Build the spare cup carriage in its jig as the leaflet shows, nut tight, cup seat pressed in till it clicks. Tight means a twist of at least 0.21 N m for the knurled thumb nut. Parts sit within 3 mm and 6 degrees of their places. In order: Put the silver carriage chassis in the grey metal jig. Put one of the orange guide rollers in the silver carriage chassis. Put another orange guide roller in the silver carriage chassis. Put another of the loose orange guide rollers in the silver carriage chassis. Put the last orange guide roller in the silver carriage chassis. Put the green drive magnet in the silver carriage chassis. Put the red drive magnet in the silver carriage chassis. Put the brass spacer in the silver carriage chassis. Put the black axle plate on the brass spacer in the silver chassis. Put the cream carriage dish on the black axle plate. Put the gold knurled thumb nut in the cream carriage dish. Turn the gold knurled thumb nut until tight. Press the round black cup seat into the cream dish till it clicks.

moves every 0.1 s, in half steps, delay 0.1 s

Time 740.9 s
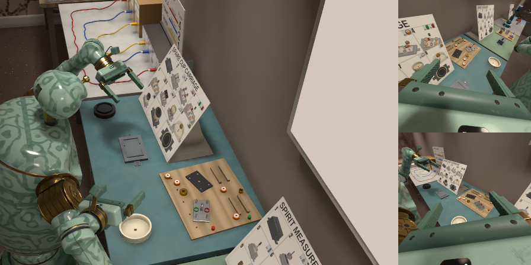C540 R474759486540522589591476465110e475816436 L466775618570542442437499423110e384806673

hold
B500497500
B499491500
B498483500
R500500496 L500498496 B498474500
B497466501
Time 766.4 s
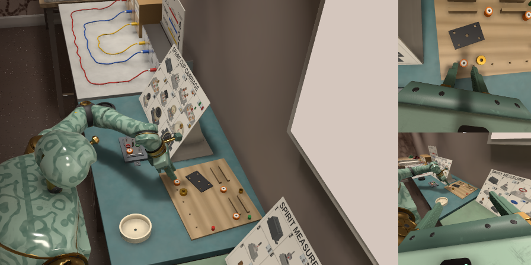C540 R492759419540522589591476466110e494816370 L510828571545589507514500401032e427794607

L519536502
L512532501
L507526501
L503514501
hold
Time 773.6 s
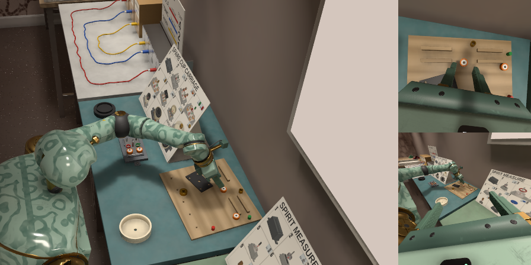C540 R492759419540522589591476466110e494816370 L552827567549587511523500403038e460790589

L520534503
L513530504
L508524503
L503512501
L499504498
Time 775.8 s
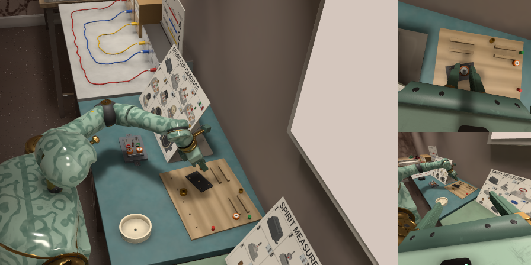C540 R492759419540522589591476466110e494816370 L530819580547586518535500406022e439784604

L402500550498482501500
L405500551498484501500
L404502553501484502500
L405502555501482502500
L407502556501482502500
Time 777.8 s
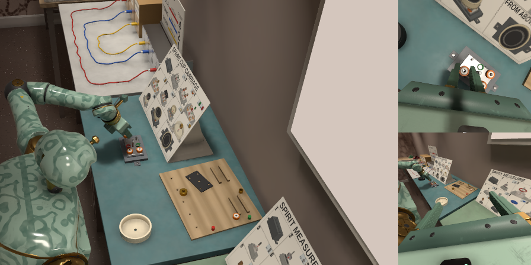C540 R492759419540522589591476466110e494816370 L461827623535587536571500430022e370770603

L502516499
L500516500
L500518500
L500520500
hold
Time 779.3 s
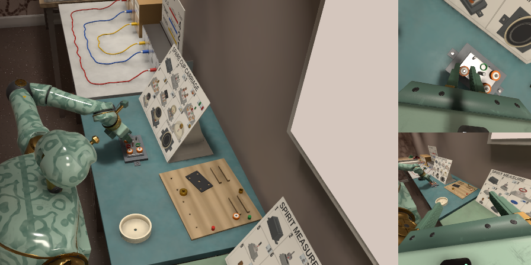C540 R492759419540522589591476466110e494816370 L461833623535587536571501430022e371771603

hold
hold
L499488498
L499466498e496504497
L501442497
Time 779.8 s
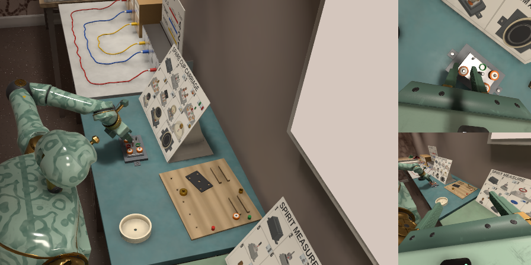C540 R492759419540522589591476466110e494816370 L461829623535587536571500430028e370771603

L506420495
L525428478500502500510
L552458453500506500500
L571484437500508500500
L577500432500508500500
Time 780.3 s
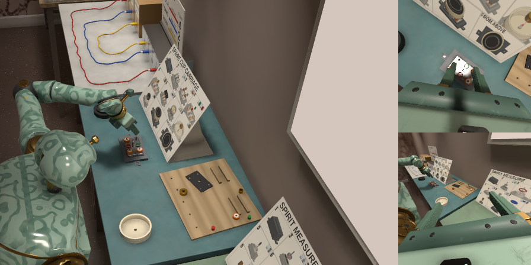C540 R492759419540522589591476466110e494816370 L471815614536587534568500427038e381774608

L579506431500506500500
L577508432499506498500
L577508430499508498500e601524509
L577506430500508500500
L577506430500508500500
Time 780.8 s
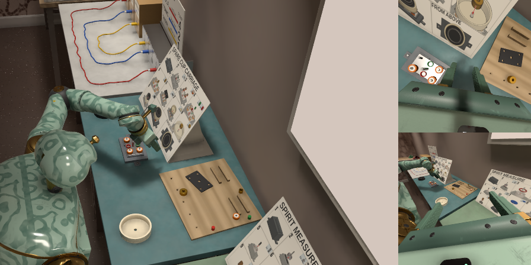C540 R492759419540522589591476466110e493816370 L493817594538587532563500422038e410782612

L578508429499510498500
L577508432499510498500e597504480
L577508430500508500500e597484475
L577506430500508500500e592472469
L577506430499508498500e585466464
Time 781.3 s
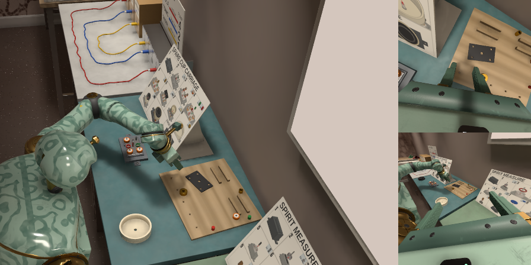C540 R492759419540522589591476466110e494815370 L515820575540587529557501418038e438781605

L576508428499510498500e583470456
L576508428499510498500e578474451
L577508430499508498500e576486446
L577508432498508501500e574496438
L577508430498508501500e568490434
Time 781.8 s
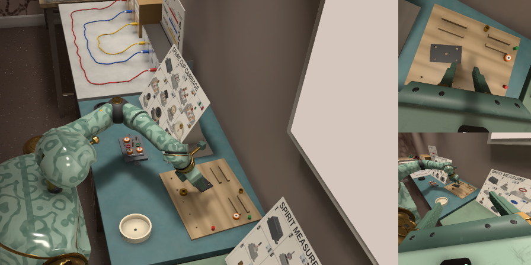C540 R492759419540522589591476466110e494815370 L537822556542587526550501414038e460775590

L577508430499510498500e563494430
L577508430499510498500
L574508433499508498500
L561506444499506498500
L545504457499506498500
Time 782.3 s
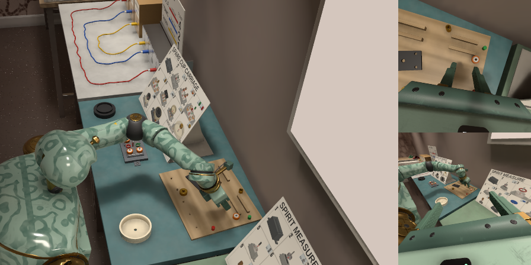C540 R492759419540522589591476465110e494815370 L557824538544587523544501410038e476776569

L528502475
hold
hold
hold
hold
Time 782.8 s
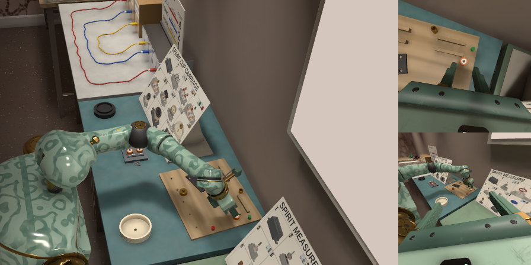C540 R492759419540522589591476466110e494816370 L561825534545587522543501410038e478776565

hold
L512514505
L522530512
L522536512
L518532509
L512528505
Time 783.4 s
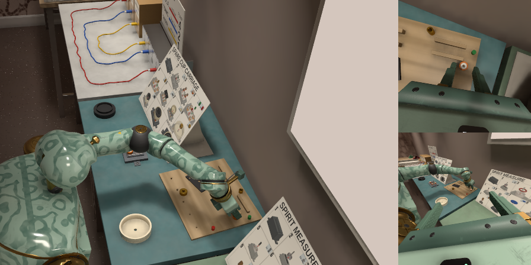C540 R492759419540522589591476466110e494816370 L565831536545587522543501409038e479781562

L508524503499500498500
L503514501
L500504500
hold
L498498501500500500462
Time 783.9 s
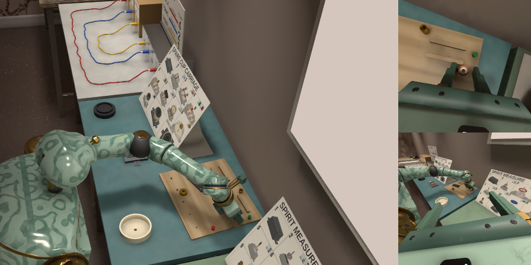C540 R492759419540522589591476466110e494816370 L567835537545586522543500409038e479783561

hold
hold
hold
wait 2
L500476500
L498452501
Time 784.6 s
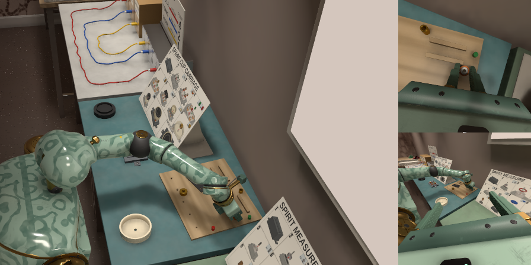C540 R492759419540522589591476466110e494816370 L567833537545586522543500410023e479782561

L488432511
L472426525
L449448546500496500500
L432478564501492502500
L423494573499490503500
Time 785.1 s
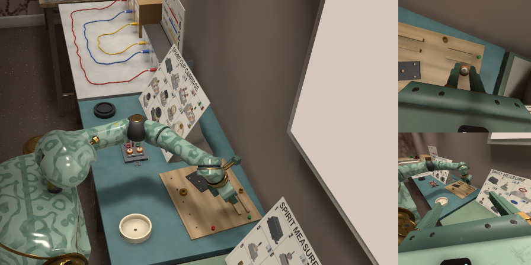C540 R492759419540522589591476466110e494816370 L557819546545586523545500411023e473773575

L421498574499490503500
L423500573501492502500
L421500574501492502500e430490569
L419502575501490502500e425492565
L420502572501490502500e425494556
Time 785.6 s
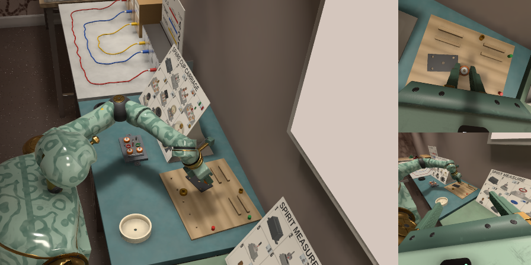C540 R492759419540522589591476466110e494816370 L535819566543586526552500415023e454771595

L420500572501492502500
L423500573500492500500
L421502574500490500500
L422502571501490502500
L422500571501492502500
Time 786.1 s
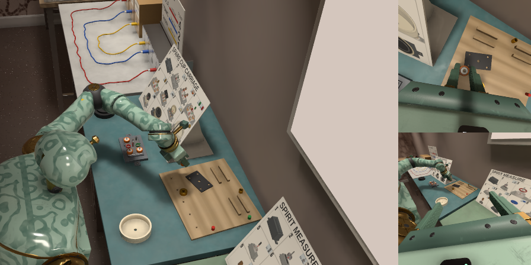C540 R492759419540522589591476466110e494816370 L513819586541586530559500419023e430772608

L423500573501492502500
L421500574501492502500
L420500572501490502500
L420500572500490500500
L422500571500492500500
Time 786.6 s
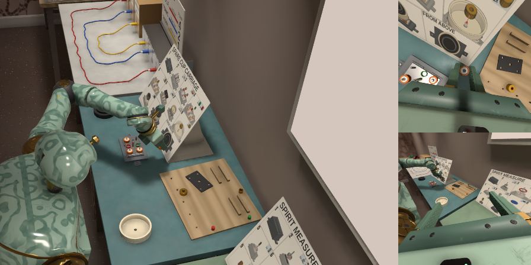C540 R492759419540522589591476466110e494816370 L492820606538586533565500424023e403775612

L424500572501492502500
L425500569501492502500
L432508564500492500500
L440518555500492500500
L462530535
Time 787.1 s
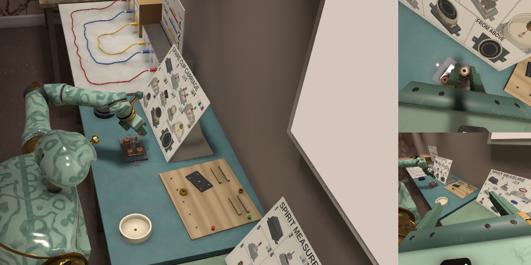C540 R492759419540522589591476466110e494816370 L472822624536587535570500429023e381777608

L483534515
L495522503
hold
hold
hold
L500506500
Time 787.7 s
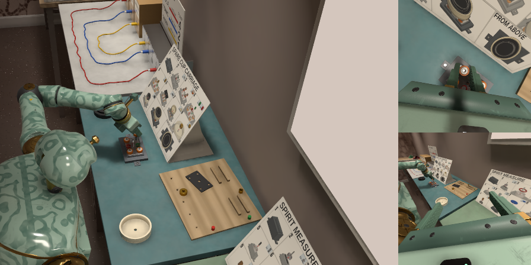C540 R492759419540522589591476466110e494816370 L470827626535587535571500429023e378777607

L502514499
L502516499
L499518498
L499520498
L500524500
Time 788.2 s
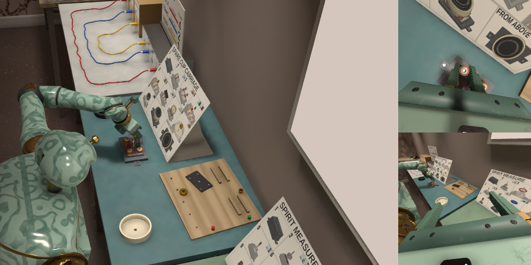C540 R492759419540522589591476466110e494816370 L470831626535587536571500429023e379777607

L500514500
hold
hold
hold
L500498500500500500514
L500498500500500500506
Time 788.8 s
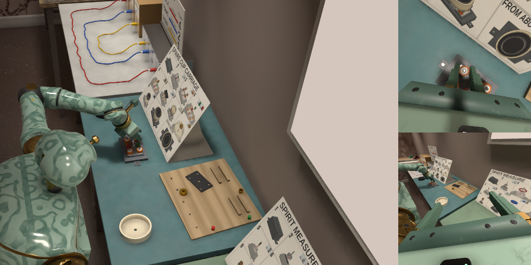C540 R492759419540522589591476466110e494816370 L470833626535587535571500429023e379777607

hold
hold
L499496498
L499476498
L503456496
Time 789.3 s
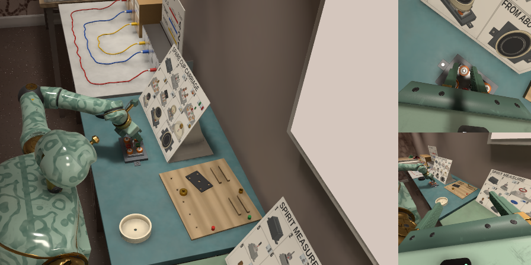C540 R492759419540522589591476466110e494816370 L470832626535587535571500429029e379777607

L521444480502506499500
L543444460502514499500
L560466442500520500500
L572492430500524500500
L578502424501528497500e572492517
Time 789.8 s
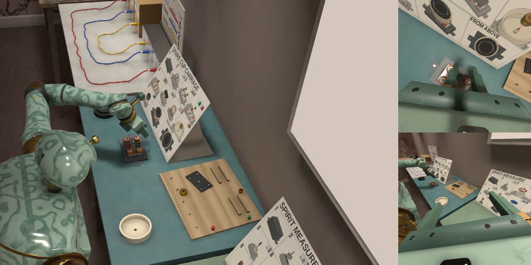C540 R492759419540522589591476466110e494816370 L481820615540586532562500421029e390776610

L578502424501528497500e575488511
L577502423501528497500e576490508
L579504422500530496500
L578502424500528496500
L578502424501528497500
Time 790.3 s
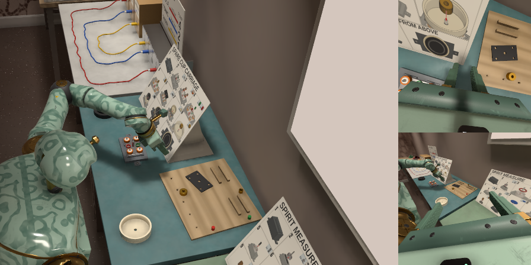C540 R492759419540522589591476466110e494816370 L503821594549585521539500408029e413774612

L579502426501530497500
L582502427498530496500
L582502432498528496500e580498477
L584502431500528496500
L585502432500528496500
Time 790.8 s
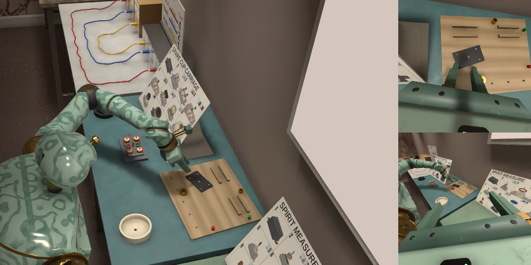C540 R492759419540522589591476466110e494815370 L526822574554584507512500401029e436774606

L586502432498528496500
L585502434498528496500
L585502434499530494500
L586502436499530494500
L585500437498528496500
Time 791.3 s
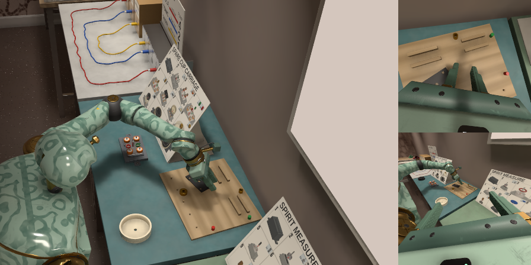C540 R492759419540522589591476465110e494816370 L550823556556583491485500401029e458777593

L583502438498526496500
L577502441500524496500
L561500456500520496500
L539500471498514496500
L520500487
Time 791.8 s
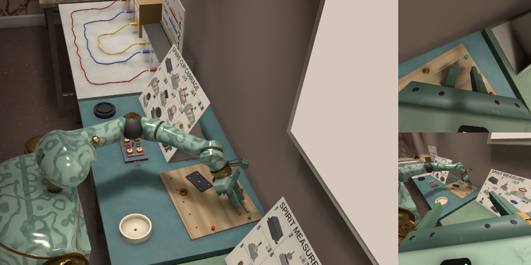C540 R492759419540522589591476465110e494815370 L570824540554582478463500407029e473780575

hold
hold
hold
hold
L512512494
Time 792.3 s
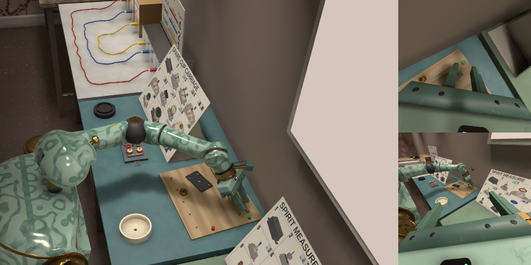C540 R492759419540522589591476466110e494816370 L571824539554581477462500408029e473780574

L525528487
L527534486
L523532488
L516528492
L509524495
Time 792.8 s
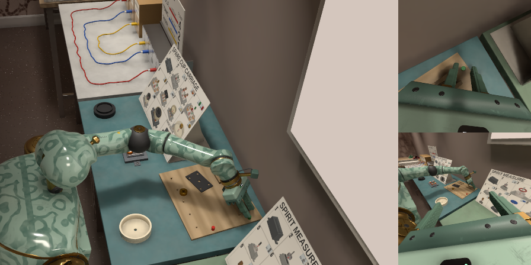C540 R492759419540522589591476466110e494816370 L577832536554581477461500408029e478785565

L504514498
hold
hold
L498498501500500500471
hold
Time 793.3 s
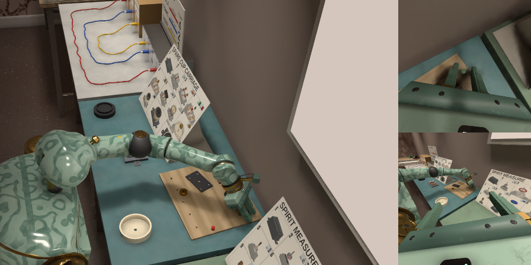C540 R492759419540522589591476466110e494816370 L578834536554581477461500408028e478786564

hold
hold
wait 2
L500476500
L496452502
L483430511
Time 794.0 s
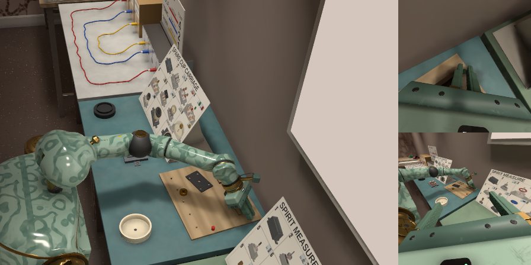C540 R492759419540522589591476466110e494816370 L578831536554581477461500408011e478783565

L468426525500496500500
L444450544500490500500
L423480559500486500500
L415494566500484500500
L413500567499484503500
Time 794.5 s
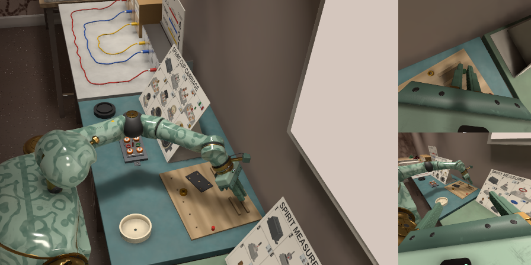C540 R492759419540522589591476466110e494816370 L564818547557580483470501405011e464776586

L415500566499484503500
L416500565501484502500
L413500567501482502500
L415500566501482502500
L415500566501484502500
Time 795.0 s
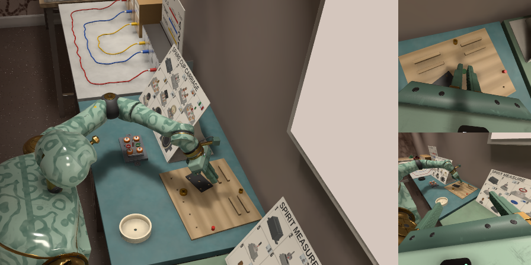C540 R492759419540522589591476466110e494816370 L541818565559580492486500401011e442775603

L413502567501484502500e407494538
L414502568498484501500
L414500568498482501500
L413500567501482502500
L415500566501484502500
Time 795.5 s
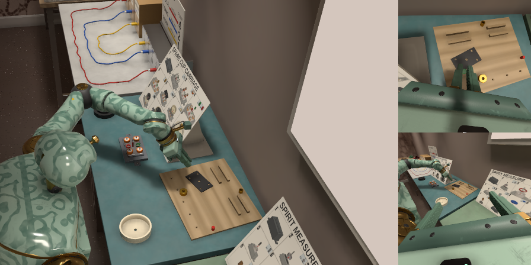C540 R492759419540522589591476466110e494816370 L517819583559580501502500400011e416775611

L415500566501484502500
L413500567501482502500
L414500568501482502500
L413500567500482500500
L413500567500482500500
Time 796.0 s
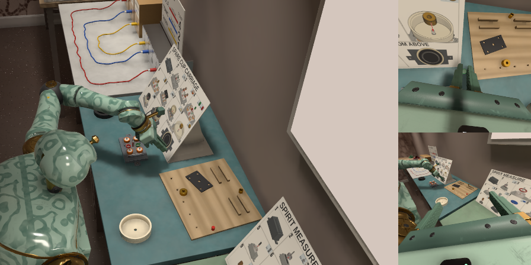C540 R492759419540522589591476466110e494816370 L494819601558581511518500402011e388776610

L416502565501484502500
L426516558501486502500e427510474
L440528546500488500500
L464536527
L485536510
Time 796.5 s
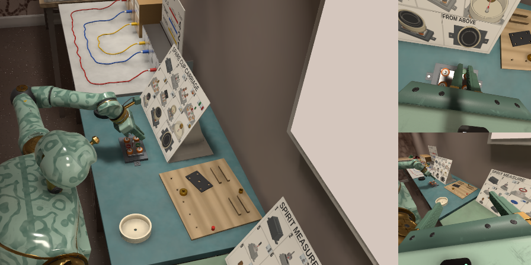C540 R492759419540522589591476466110e494815370 L474823616556581518531500405011e370778603

L495524503
L498508501
hold
hold
L500510500
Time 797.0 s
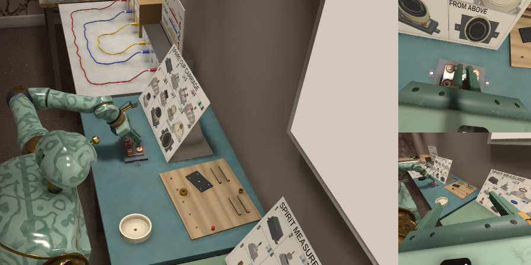C540 R492759419540522589591476466110e494815370 L473828617556581518531500405011e370778603

L503520501
L500522500
L500518500
hold
L500502500
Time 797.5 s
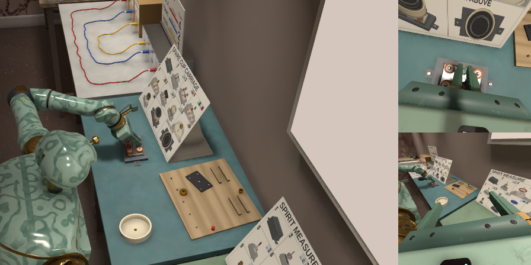C540 R492759419540522589591476466110e494815370 L473832617556581518531500405011e371778604

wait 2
L499500498498500501514
L499500498498500501506
L500500500500500500500
hold
L500488500
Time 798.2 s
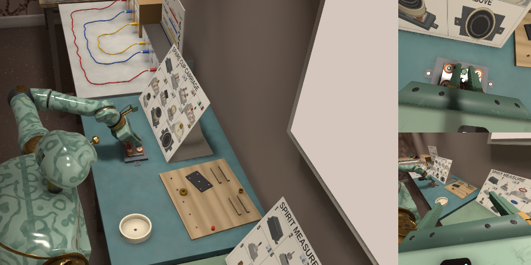C540 R492759419540522589591476466110e494815370 L473832617556581518531500405017e371778604

L500466500
L509450487500502500500
L524442463501504502500
L540456442501506502511
L552482426499508503500
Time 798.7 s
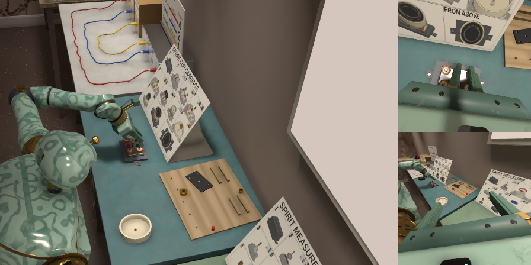C540 R492759419540522589591476466110e494815370 L477821612556581517529500404017e376777606

L559498416499510503500
L559504414499510503500
L559502414498510501500e593492520
L559502414498510501500
L559502414499512503500
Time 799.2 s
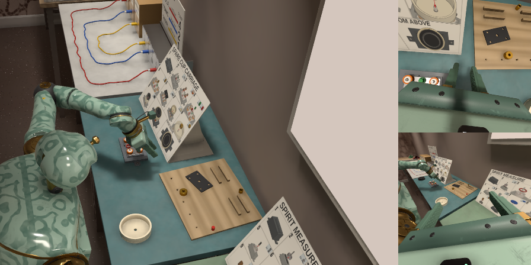C540 R492759419540522589591476466110e494815370 L493821589555582512520500402028e400776612

L559504414499512503500
L558502415499510503500
L556502416499510503500
L559502414498512501500e604492474
L560500416498510501500
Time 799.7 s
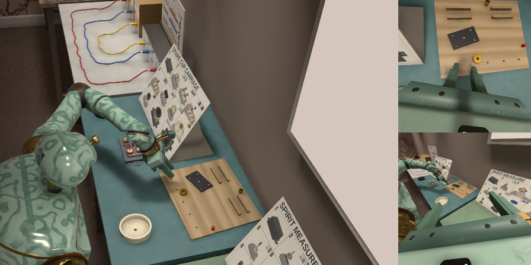C540 R492759419540522589591476466110e494815370 L510822565553584506510500401028e429775608

L559500414499510503500
L558502415499512503500
L557502413498512501500
L558502415498510501500
L557502417501510502500
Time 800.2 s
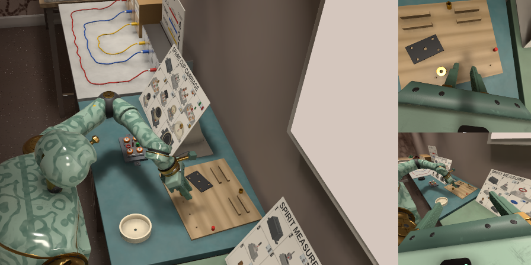C540 R492759419540522589591476465110e494816370 L527823541551586500500500400028e455774595

L556502420501510502500
L548500431498510501500
L535500451
L520498472499504498500
L508498489
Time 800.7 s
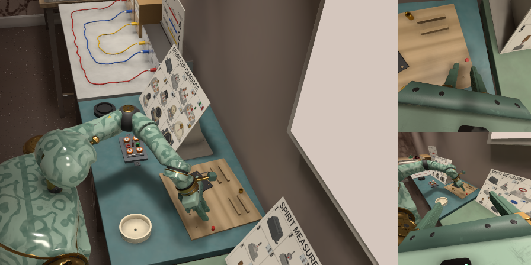C540 R492759419540522589591476466110e494816370 L540823523550587496492500400028e468775581

hold
L498498501500500500500
L498498501
hold
L506510499
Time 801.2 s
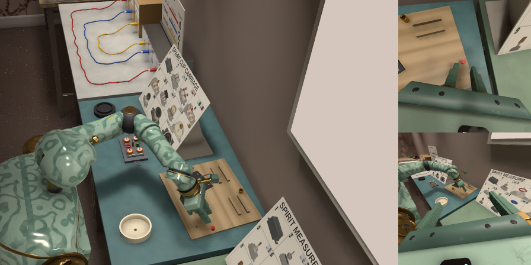C540 R492759419540522589591476466110e494816370 L540823522550587496492500400028e468775581

L517526498
L524536499
L524538499
L519536497
L512528496
